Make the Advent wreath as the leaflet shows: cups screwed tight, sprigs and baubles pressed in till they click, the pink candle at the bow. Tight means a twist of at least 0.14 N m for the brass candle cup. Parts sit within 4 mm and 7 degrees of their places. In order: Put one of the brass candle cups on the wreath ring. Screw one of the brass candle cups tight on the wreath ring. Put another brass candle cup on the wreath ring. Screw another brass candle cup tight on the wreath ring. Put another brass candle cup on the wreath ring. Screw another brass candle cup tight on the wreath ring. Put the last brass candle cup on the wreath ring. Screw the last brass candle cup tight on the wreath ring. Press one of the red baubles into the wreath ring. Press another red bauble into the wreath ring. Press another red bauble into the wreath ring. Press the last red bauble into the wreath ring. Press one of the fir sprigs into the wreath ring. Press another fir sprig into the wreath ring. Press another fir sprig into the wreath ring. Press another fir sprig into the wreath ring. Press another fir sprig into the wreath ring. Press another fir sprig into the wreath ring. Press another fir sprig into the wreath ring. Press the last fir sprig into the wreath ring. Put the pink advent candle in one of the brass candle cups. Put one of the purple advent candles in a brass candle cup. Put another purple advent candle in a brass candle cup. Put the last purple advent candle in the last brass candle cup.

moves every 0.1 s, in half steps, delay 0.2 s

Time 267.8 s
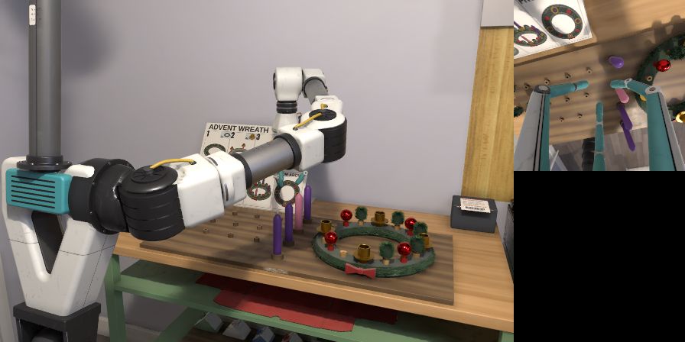C515 R518593572500600500538499408051t500468699i527516699m472516699e532542488

R354538531502542501500
R356536530500540500500
R359534529500540500500
R370530527500538500500
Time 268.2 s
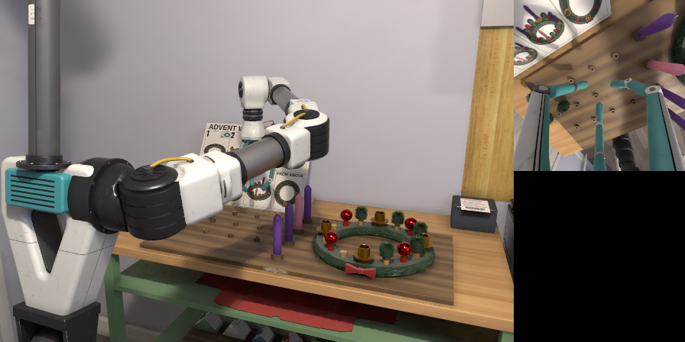C515 R493599579500600500514500401051t500468699i527516699m472516699e524544497

R383528524502536501500
R406526520502532501500
R429524515502526501500
R458518509499518502500
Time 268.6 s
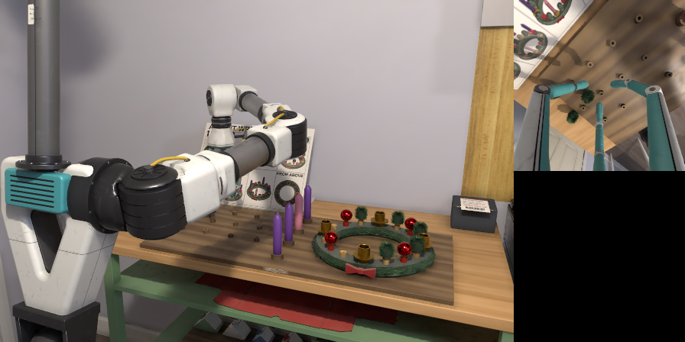C515 R471605584500600500491500400051t500468699i527516699m472516699e513546508

R480510503499510502500
hold
R496498498
hold
